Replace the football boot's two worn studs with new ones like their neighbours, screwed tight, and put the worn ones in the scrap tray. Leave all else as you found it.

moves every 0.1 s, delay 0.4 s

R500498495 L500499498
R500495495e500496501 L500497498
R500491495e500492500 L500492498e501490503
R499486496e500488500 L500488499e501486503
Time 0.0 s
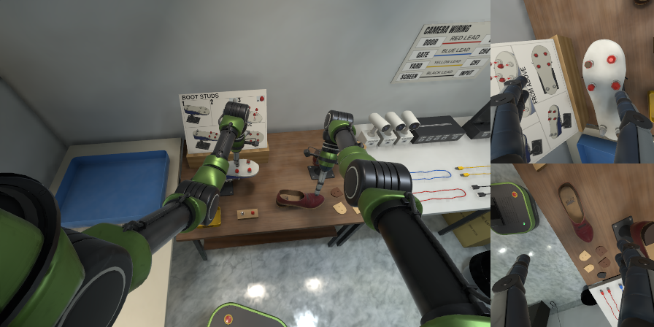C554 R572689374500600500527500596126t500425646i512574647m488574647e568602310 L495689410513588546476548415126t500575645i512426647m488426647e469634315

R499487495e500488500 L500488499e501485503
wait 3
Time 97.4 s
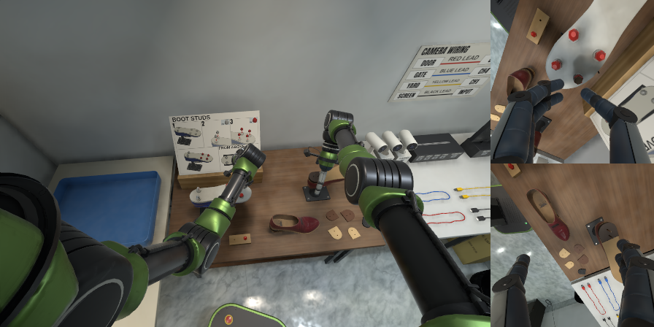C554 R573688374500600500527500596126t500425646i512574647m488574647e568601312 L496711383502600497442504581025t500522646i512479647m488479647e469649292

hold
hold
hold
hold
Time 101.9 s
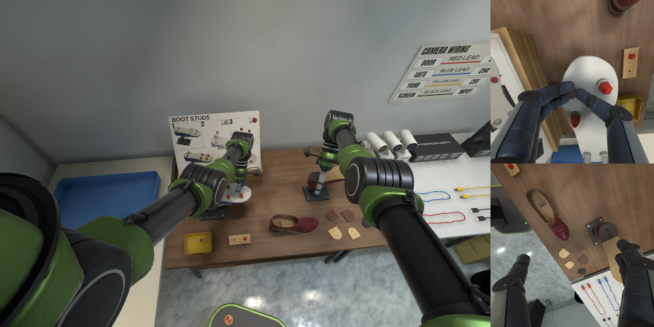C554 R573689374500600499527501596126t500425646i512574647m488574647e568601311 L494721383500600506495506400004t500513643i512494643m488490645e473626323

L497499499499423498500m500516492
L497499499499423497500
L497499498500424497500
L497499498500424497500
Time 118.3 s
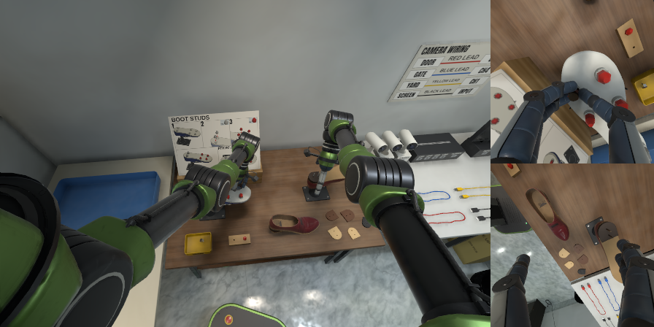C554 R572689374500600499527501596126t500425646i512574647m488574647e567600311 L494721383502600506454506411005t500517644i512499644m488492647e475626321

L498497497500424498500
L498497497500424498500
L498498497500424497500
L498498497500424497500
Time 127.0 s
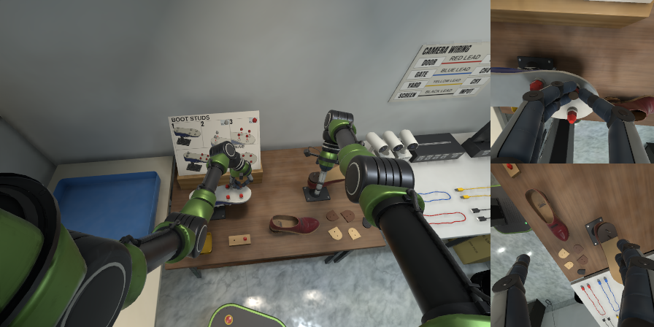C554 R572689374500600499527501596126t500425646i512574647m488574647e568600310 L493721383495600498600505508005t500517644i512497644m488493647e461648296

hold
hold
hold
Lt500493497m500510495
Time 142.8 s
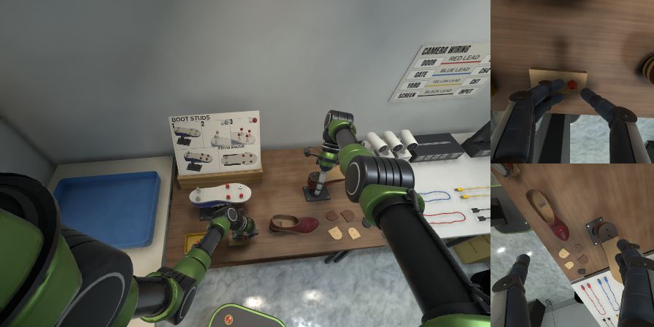C554 R573689374500600499527501596126t500425646i512574647m488574647e568600311 L500759338501600500600499510024t500521646i512480647m488480647e456658266

hold
Li500499499m500500499
Lt500495500i500506500m500506500
L500500499500500499500i500505500
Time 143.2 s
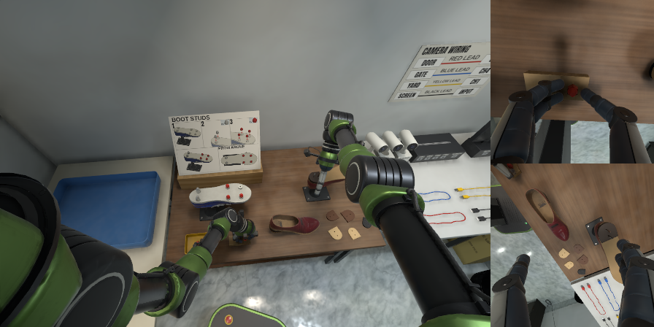C554 R573689374500600499527501596126t500425646i512574647m488574647e568600311 L500763338501600500600499510025t500521646i512480647m488479647e457657269

L499500499t500495500i500505500m500505500
Lt500495500i500506500m500506500
L499500499t500495500i500505500m500506500
L499500500t500500499i500505500m500505500
Lt500501500i500506500m500506500
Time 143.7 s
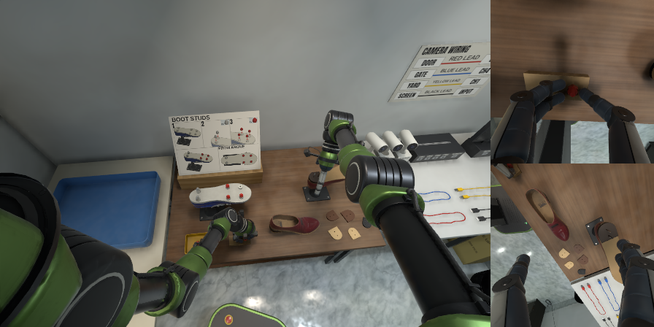C554 R573689374500600499527501596126t500425646i512574647m488574647e568600311 L500763338501600500600499510018t500518646i512483647m488483647e457657269

Li500506500m500506500
Li500506500m500506500
L500501499t500496499i500502499m500502499
Lt500492497i500503498m500503498
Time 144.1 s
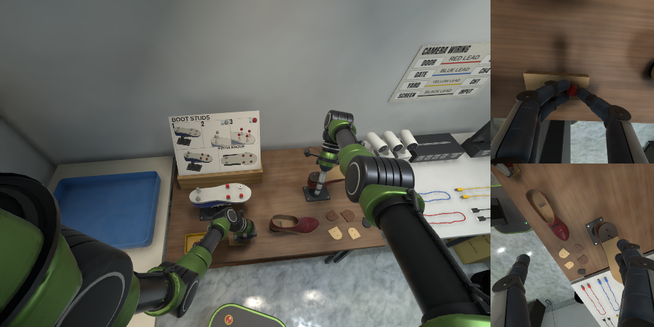C554 R573689374500600499527501596126t500425646i512574647m488574647e568600311 L500763338502600500600498509010t500515646i512489647m488489647e457657269

L501501499t500490496
L501499499i500505498m500505498
L500495499
L500491499t500493498
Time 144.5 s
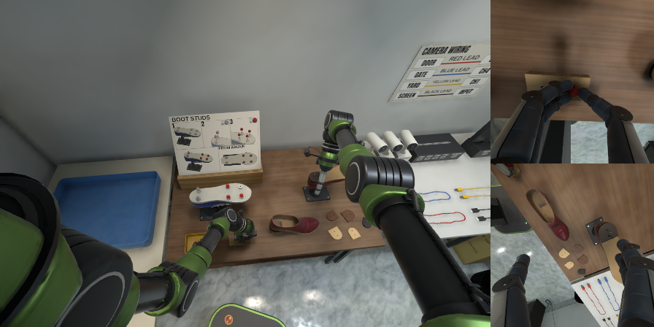C554 R573689374500600499527501596126t500425646i512574647m488574647e568600311 L499763338502600500600498510008t500518646i512492647m488492648e457657269

L499487499
L499482499
L499476499
L500476498
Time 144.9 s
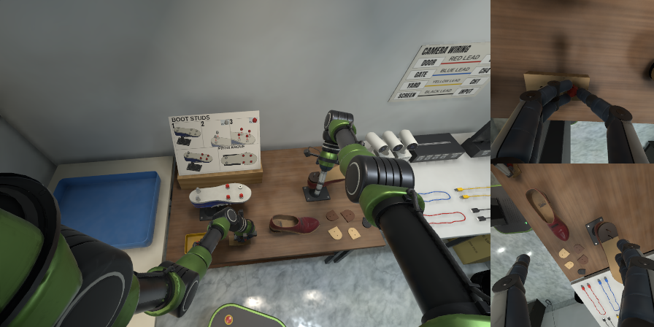C554 R572689374500600499527501596126t500425646i512574647m488574647e568600311 L499763338502600500600498510006t500515645i512492647m488491647e457657269

L500483498
L500491499
hold
hold
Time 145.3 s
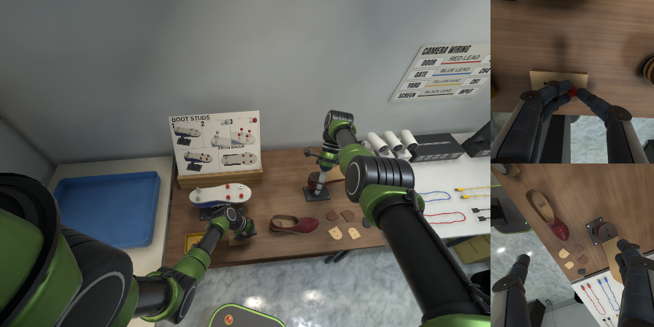C554 R573689374500600499527501596126t500425646i512574647m488574647e568600311 L499758338502600500600498509006t500515645i512492647m488491647e456658265

hold
L499484501500497500500
L499467503500493500500
L499447505500486500500
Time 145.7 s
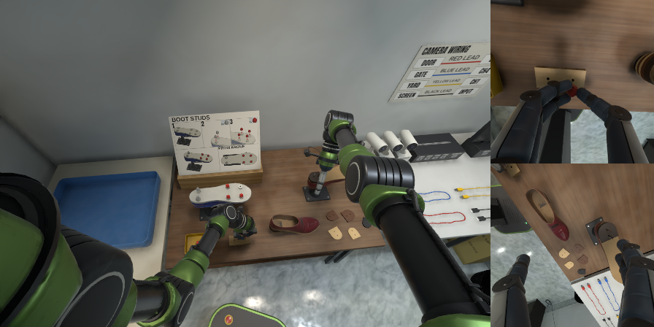C554 R573689374500600499527501596126t500425646i512574647m488574647e568600311 L499753338502600500600498510006t500515645i512492647m488491647e455658263

L501434508500480500500
L502424511500474500500
L501420516500470500500
L499424529500468500500
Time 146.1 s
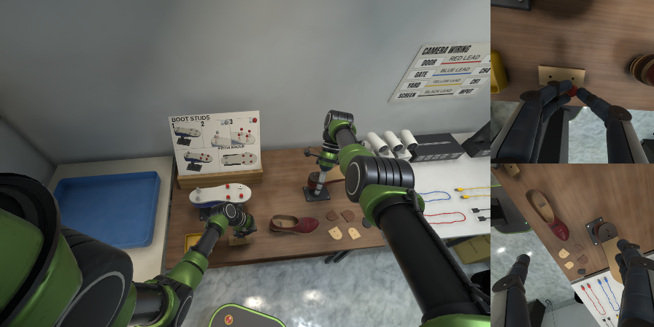C554 R573689374500600499527501596126t500425646i512574647m488574647e568600311 L499750338502600500599498512006t500515645i512492647m488491647e454658261

L496434543500467500500
L494454559500467500500
L493474569500468501500
L492489570500472501500
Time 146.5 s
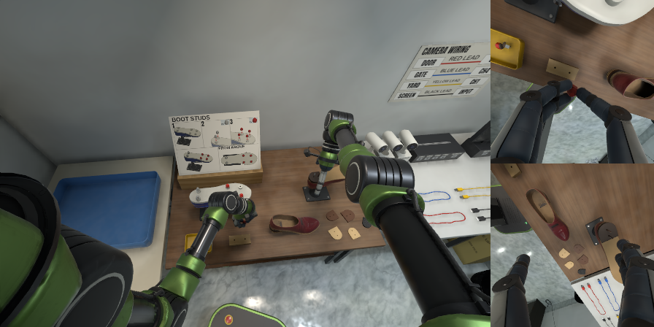C554 R573689374500600499527501596126t500425646i512574647m488574647e568600311 L499724343502600500591498541006t500514645i512492647m488492647e452659255

L492495566501477501500
L493498555501483500500
L494499543501488500500
L496499527501493500500
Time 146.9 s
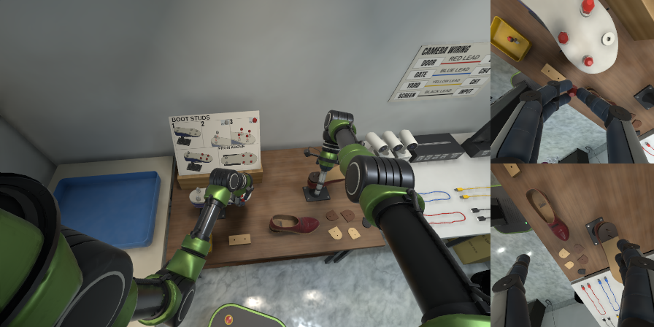C554 R573689374500600499527501596126t500425646i512574647m488574647e568600311 L497710362502600500570499571006t500514645i512492647m488492647e455658264

L498499513
Lt500494498i500507497m500506497
hold
hold
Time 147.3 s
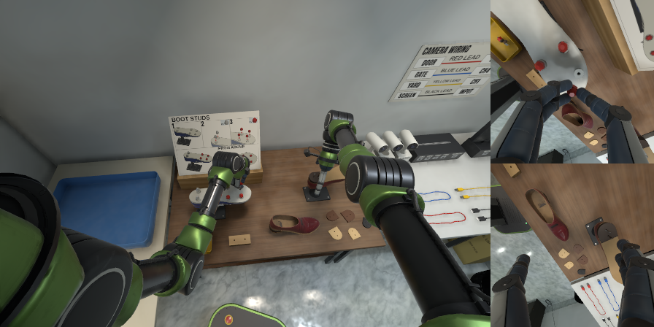C554 R572689374500600499527501596126t500425646i512574647m488574647e568600311 L494709379501600501555499583006t500514645i512492647m488492647e459655279

hold
hold
hold
L501500499
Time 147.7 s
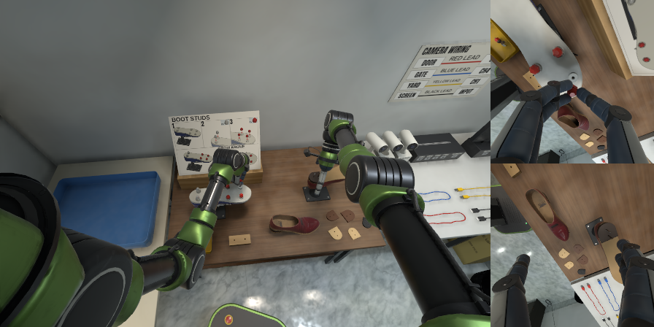C554 R572689374500600499527501596126t500425646i512574647m488574647e568600311 L494709382501600501554498584006t500515645i512492647m488492646e460654282

hold
hold
hold
hold
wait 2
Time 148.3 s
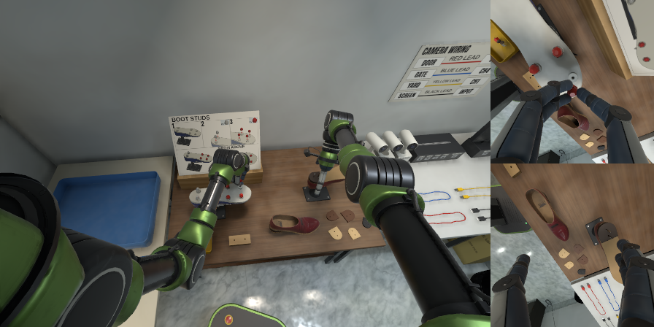C554 R573689374500600499527501596126t500425646i512574647m488574647e568600311 L494709382501600501554498584006t500515645i512492647m488492646e460654282

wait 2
L498508501
L496517503
L496521503
L498519502
L500515500
L500510500m500505499
L500507499
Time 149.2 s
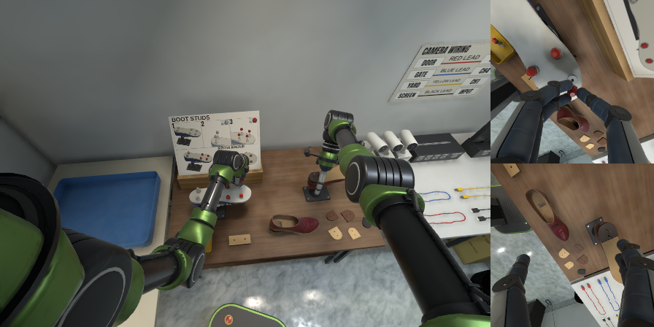C554 R572689374500600499527501596126t500425646i512574647m488574647e568600311 L494713383501600501554498584006t500515645i512492647m488492646e460654283

L500504500
L500503499
L500501499500503500500
L500501498500519501500i500505498m500505497
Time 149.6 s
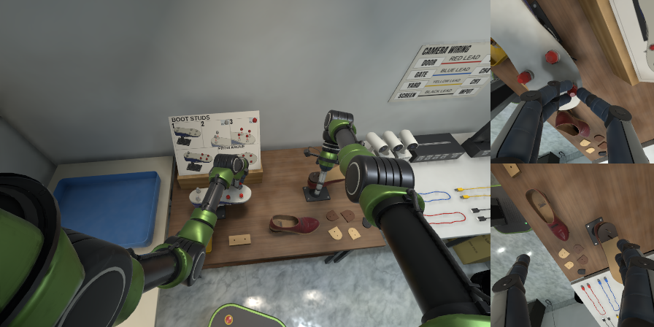C554 R573689374500600499527501596126t500425646i512574647m488574647e568600311 L493718383501600501554498584006t500515645i512492647m488492647e460653284

L499501498499539501500
L499501499499556502500
L499501500498566502500
L499499502499571503500
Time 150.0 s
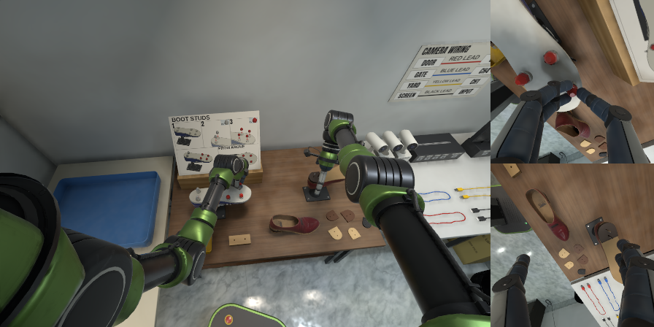C554 R573689374500600499527501596126t500425646i512574647m488574647e568600311 L493719384501600501555498583006t500515645i512492647m488492647e460653285

L499499501499574503500
L499499502500575503500
L499499502500575503500
L499499502501574502500
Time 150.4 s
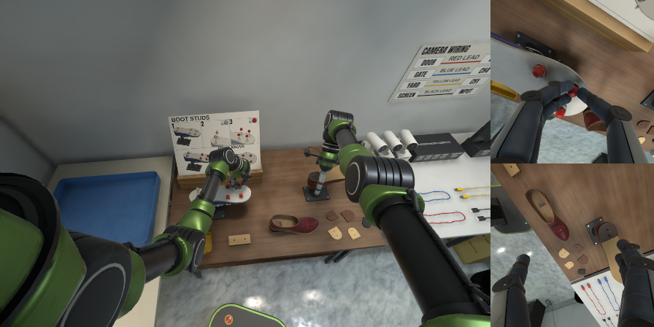C554 R572689374500600499527501596126t500425646i512574647m488574647e568600311 L493719383498600500593502538005t500515646i512493646m488492646e460651291

L499499501500574501500
L499499501500574501500
L498499501499574501500t500491497i500501500m500502500
L498499500499574501500
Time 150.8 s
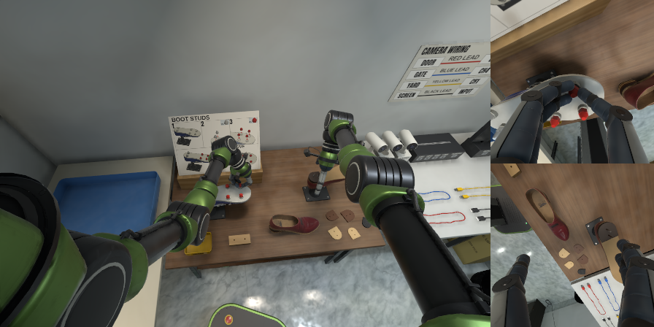C554 R572689374500600500527500596126t500425646i512574647m488574647e568600311 L493719384494600503590507457005t500516646i512494646m488493646e462643305

L498499500499574501500
L498499500500574501500
L498499500500574501500
L498499500500574501500
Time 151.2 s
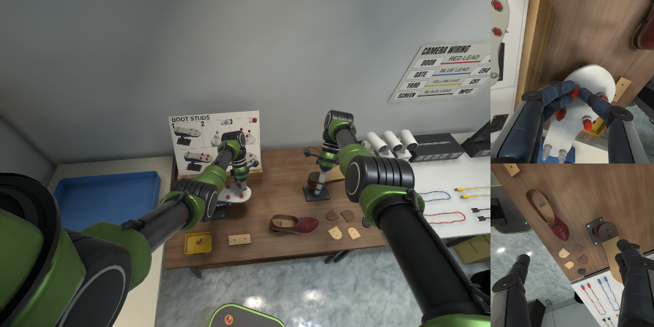C554 R572689374500600500527500596126t500425646i512574647m488574647e568600312 L493719384498600508529508405006t500517646i512495646m488494646e467633317

L498499500500574501500
L498500501500574501500
L498500501501574501500
L498500501501575502500
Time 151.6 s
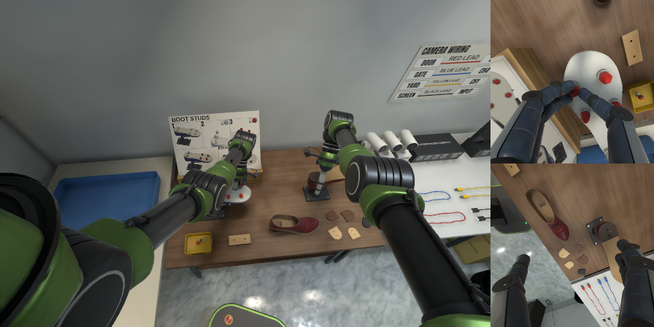C554 R572689374500600499527501596126t500425646i512574647m488574647e568600311 L493719384504600507450508414006t500517646i512495646m488494646e473629320

L499499501502575503500
L499499500502575503500i500504498m500503498
L500499500503574503500
L500499499504574503500
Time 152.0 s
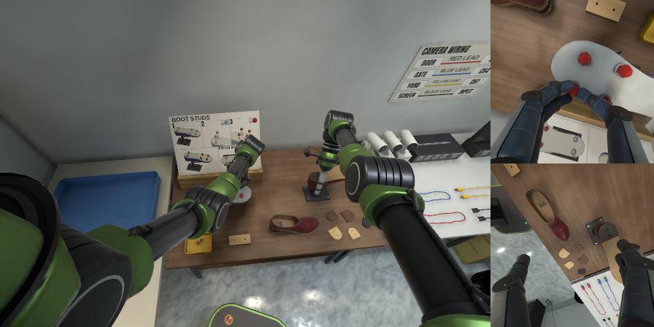C554 R572689374500600499527501596126t500425646i512574647m488574647e568600312 L494719384509600501403509478005t500516645i512493646m488494646e475636312

L500499499504574503500
L499497499504558502500
L499495499503535501500
L499493499
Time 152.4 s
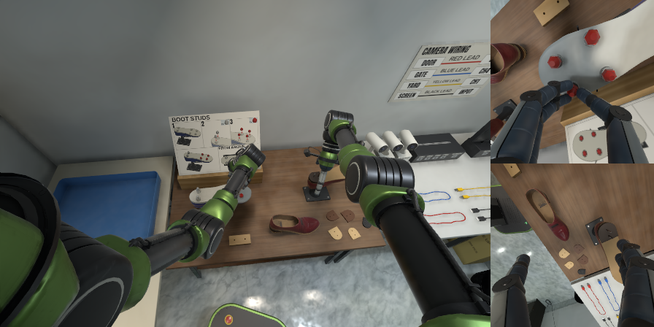C554 R573689374500600499527501596126t500425646i512574647m488574647e568600311 L494719383505600496418507557005t500515645i512492646m488493646e471645299

L499491499
L499493499501502500500t500497499i500503499m500504499
Lt500496499i500503499
hold
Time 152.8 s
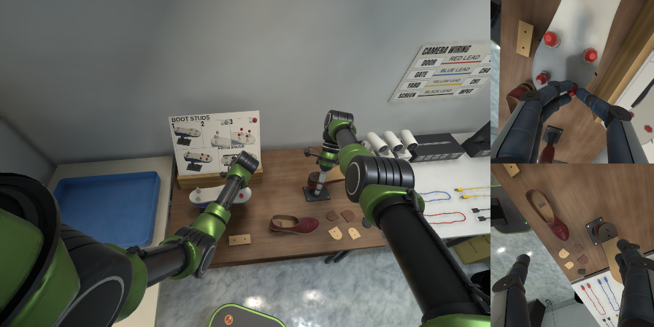C554 R573689374500600499527501596126t500425646i512574647m488574647e568600311 L494719383501600497463504593005t500514645i512493646m488492646e466651289

hold
Lt500501500m500501500
Lt500502501i500500501m500500501
Li500499501
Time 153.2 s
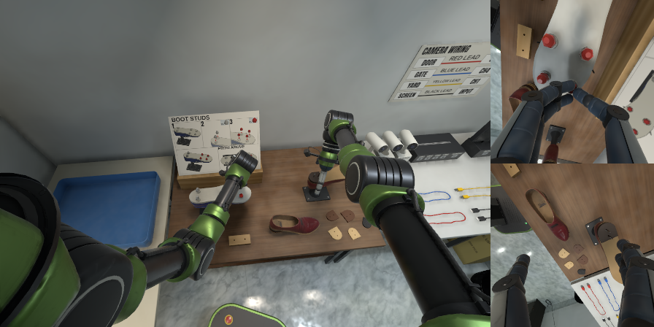C554 R572689374500600499527501596126t500425646i512574647m488574647e568600311 L493717383501600498467502594000t500510644i512495645m488495645e466651287

L500499499t500505501i500494501m500494501
Lt500510501i500486501m500486501
Lt500512501i500483501m500482501
Lt500509501
hold
Lt500502500
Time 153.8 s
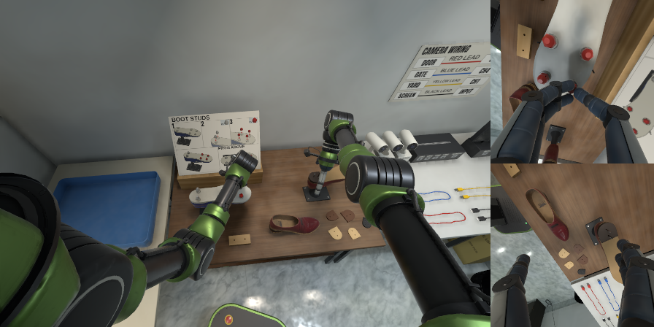C554 R572689374500600499527501596126t500425646i512574647m488574647e568600311 L493717383501600498467502594002t500512645i512493646m488494646e466651288

hold
hold
L500498499
L500497499500493500500
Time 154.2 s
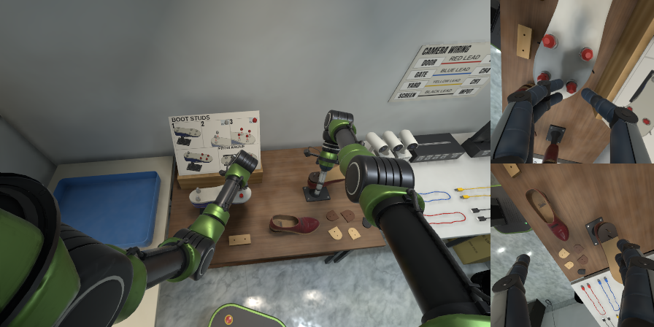C554 R572689374500600499527501596126t500425646i512574647m488574647e568600311 L493717383501600498467502594028t500523646i512478647m488478647e466651288

L500496499499472499500
L500495499498451499500
L500495500498435498500
L500495501498429498500
L500496501499427499500
L500498500499426499500
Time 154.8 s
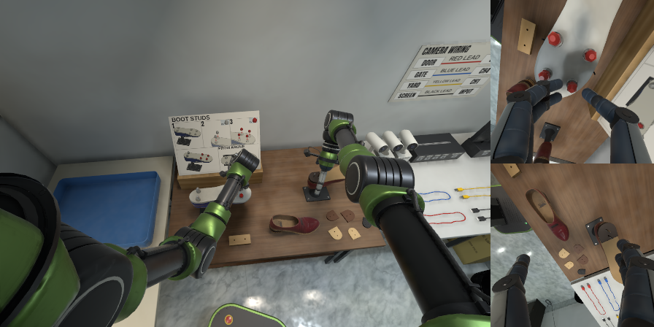C554 R573689374500600499527501596126t500425646i512574647m488574647e568600311 L494716383502600497452503588029t500523645i512478647m488477647e466651289

L499499499499426500500
L498499499499426500500
L498499499499426501500
L498499498499426501500
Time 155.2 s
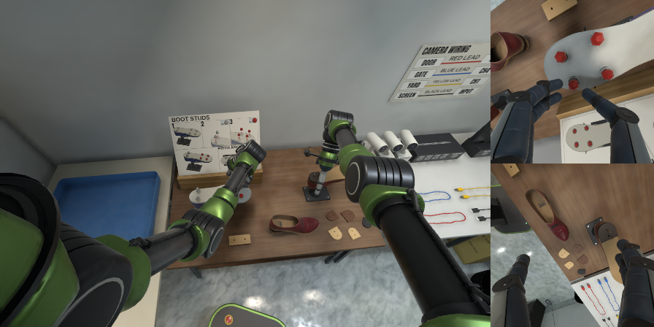C554 R572689374500600499527501596126t500425646i512574647m488574647e568600311 L494715383507600498408507538029t500523645i512478647m488477647e471645299

L498499497499426500500
L498499497499426500500
L498499498499426500500
L498499498499426499500
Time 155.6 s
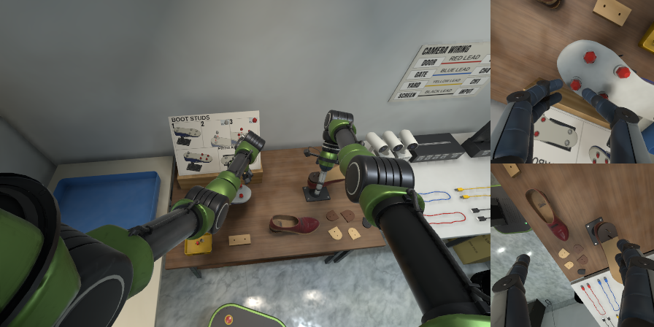C554 R572689374500600499527501596126t500425646i512574647m488574647e568600311 L494716384507600505415508448029t500523645i512478647m488477647e475636311

L498500498499426499500
L498500497499426499500
L498500498500426499500
L499500497500426499500
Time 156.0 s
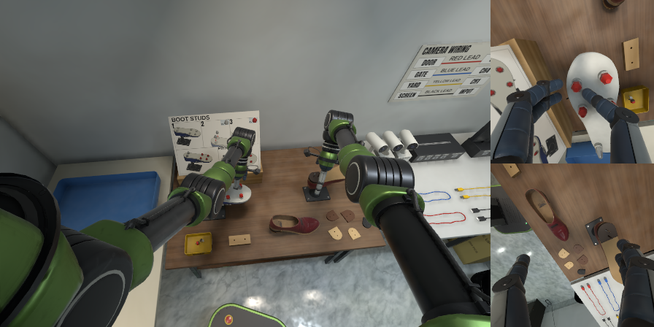C554 R572689374500600499527501596126t500425646i512574647m488574647e568600311 L494716384501600508481508402029t500523645i512478647m488477647e472630317

L499500497500425498500
L499500497499425497500
L499500497500425496500
L500501497500426496500
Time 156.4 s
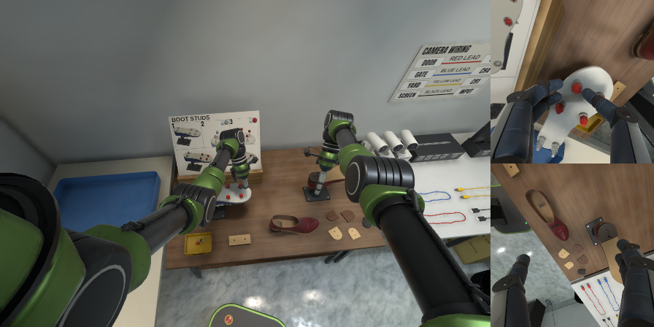C554 R572689374500600499527501596126t500425646i512574647m488574647e568600311 L493716384495600506560508420029t500523645i512478647m488477647e467636314

L500503497501426496500
L501504497502427497500
L501504497502429498500
L501503498503434499500
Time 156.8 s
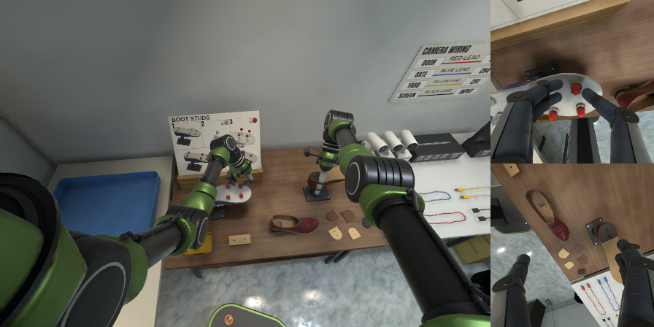C554 R572689374500600499527501596126t500425646i512574647m488574647e568600311 L493717384493600501598507481029t500523645i512478647m488477647e462645302

L502502499503453499500
hold
hold
hold
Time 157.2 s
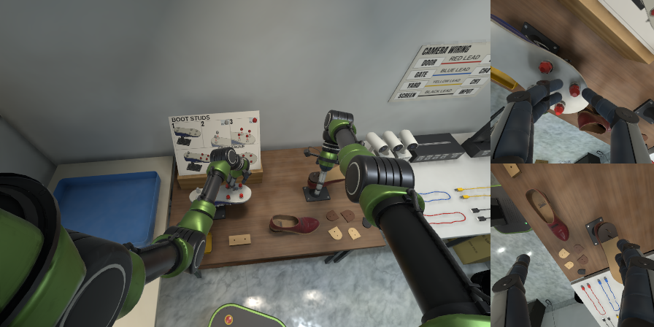C554 R573689374500600499527501596126t500425646i512574647m488574647e568600311 L493718383498600496574504567029t500523645i512478647m488477647e460651290

hold
hold
L500500499500499501500t500495500i500506500m500506500
L500501499500498501500
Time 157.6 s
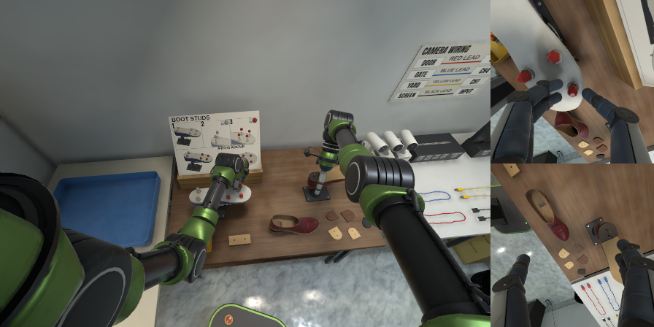C554 R572689374500600499527501596126t500425646i512574647m488574647e568600311 L493719383500600498550502587029t500523645i512478647m488477647e461653286

L500501499500497501500t500495500i500506500m500506500
L500501499500497500500t500495500i500506500m500506500
Lt500495500i500506500m500506500
Lt500499500i500506500m500506500
L500500499t500501500i500506500m500506500
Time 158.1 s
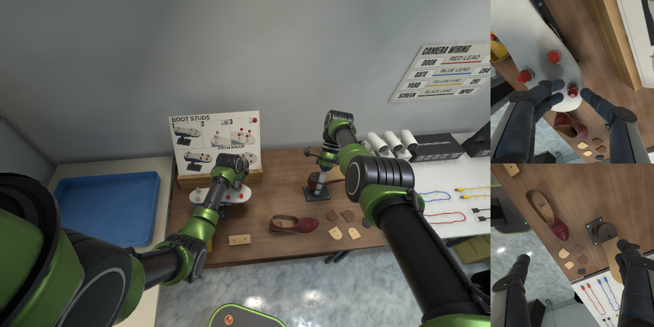C554 R573689374500600499527501596126t500425646i512574647m488574647e568600311 L493719383499600498549502587024t500521645i512480647m488480647e461653286

Li500506500m500501500
L500500499t500499500i500504500m500502499
L500500499500503500500t500494498i500502498m500505498
L500500499500520500500t500493497i500503497m500507497
